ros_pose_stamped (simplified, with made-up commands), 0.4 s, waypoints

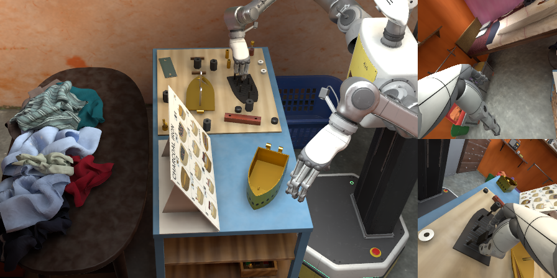R 479 -318 56, 1 -1 -100, -12 99 -1, 20, tips 14 25 134, 16 76 135, 6 47 81, -11 44 72. L 460 602 467, 0 0 -100, -77 -64 0, 104, tips 9 10 133, 25 -112 135, 7 -113 135, -11 -113 131. Base. Camera 797 1433 1446, -8 -70 -71, -100 8 3
right_pose: {position: {x: 0.4789, y: -0.3178, z: 0.0560}, orientation: {x: -0.058, y: 0.998, z: -0.003, w: 0.003}}
right_gripper: {position: 0.0204}
right_thumb: {thumb_x: 0.0143, thumb_y: 0.0249, thumb_z: 0.1343}
right_index: {index_x: 0.0161, index_y: 0.0763, index_z: 0.1354}
right_middle: {middle_x: 0.0064, middle_y: 0.0467, middle_z: 0.0806}
right_ring: {ring_x: -0.0106, ring_y: 0.0436, ring_z: 0.0717}
left_pose: {position: {x: 0.4598, y: 0.6021, z: 0.4673}, orientation: {x: 0.905, y: -0.425, z: -0.002, w: 0.000}}
left_gripper: {position: 0.1037}
left_thumb: {thumb_x: 0.0088, thumb_y: 0.0099, thumb_z: 0.1331}
left_index: {index_x: 0.0249, index_y: -0.1125, index_z: 0.1348}
left_middle: {middle_x: 0.0065, middle_y: -0.1126, middle_z: 0.1353}
left_ring: {ring_x: -0.0113, ring_y: -0.1132, ring_z: 0.1313}
base: {forward: 0.0000, left: 0.0000, turn_left: 0.000}

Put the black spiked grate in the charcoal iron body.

right_pose: {position: {x: 0.4792, y: -0.3179, z: 0.0560}, orientation: {x: -0.059, y: 0.998, z: -0.003, w: 0.003}}
right_gripper: {position: 0.0078}
right_thumb: {thumb_x: 0.0156, thumb_y: 0.0340, thumb_z: 0.1344}
right_index: {index_x: 0.0163, index_y: 0.0680, index_z: 0.1356}
right_middle: {middle_x: 0.0063, middle_y: 0.0467, middle_z: 0.0807}
right_ring: {ring_x: -0.0100, ring_y: 0.0435, ring_z: 0.0713}
left_pose: {position: {x: 0.4600, y: 0.6020, z: 0.4673}, orientation: {x: 0.905, y: -0.425, z: -0.002, w: 0.000}}
